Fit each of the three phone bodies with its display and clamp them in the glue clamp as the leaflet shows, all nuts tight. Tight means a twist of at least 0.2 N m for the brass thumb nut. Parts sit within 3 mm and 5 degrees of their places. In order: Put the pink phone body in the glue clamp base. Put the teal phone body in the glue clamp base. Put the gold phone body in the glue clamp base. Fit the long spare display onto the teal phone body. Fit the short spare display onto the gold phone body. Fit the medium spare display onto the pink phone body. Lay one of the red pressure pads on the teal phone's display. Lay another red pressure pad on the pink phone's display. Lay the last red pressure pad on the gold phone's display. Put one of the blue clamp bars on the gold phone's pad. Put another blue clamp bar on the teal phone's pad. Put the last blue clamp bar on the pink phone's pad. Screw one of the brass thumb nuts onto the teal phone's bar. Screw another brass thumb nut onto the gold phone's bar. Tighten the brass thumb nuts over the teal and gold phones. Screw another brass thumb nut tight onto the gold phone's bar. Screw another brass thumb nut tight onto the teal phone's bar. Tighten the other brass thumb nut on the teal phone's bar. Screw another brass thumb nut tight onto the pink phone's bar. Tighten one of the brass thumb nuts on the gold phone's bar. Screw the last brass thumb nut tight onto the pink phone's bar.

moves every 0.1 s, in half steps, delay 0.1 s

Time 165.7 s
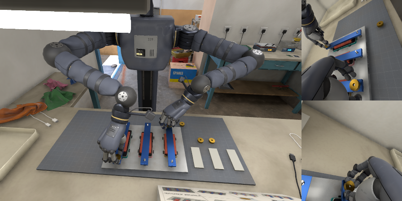C537 R473616321500600500456499410012t514531624i525559625m500557625r490543556l478541551e414546380 L525616363499600500592501538038t515480624i524427626m506426625r490460566l479461559e617556407

Rt506534484 Li500501500
Rt500518494i497490497m497491496 Lt500496500i500505500m501504500
R508496498t497501500i499499500m494499500 L503502499500502500500i500505500
Rt497500500i499500500m496501500 L501502498500504500500t500496500i500506500m500504500
R504494498t499498500i500502500m498503500 L500500500500506500500t500496500i500506500m500504500
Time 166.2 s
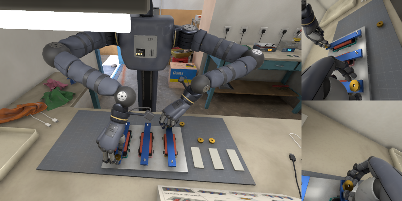C537 R472616321500600499455499411016t515529624i526561626m505559625r490543556l478541551e414546380 L524616363499600500593501538032t515477624i524431626m507429625r490460566l479461559e617556407

R503488499t500498499i500503499m499504499 L499498502500506500500i500506500m500504501
R503480499t501493499i500508499m499509499r500498502l500499501 L500498500500508500500t500497500i500506499m500504500
R503482499t501491500i499510500m501512500r500499504l500499503 L500500500500518500500t500496500i500501499m500505500
R500492500t501494500m503509500r500497504l501497504 L502502501500530500500t500496500m500505500
Rt500498500i499504500r500499506l501499505 L502502501500538500500t500496500m500505500
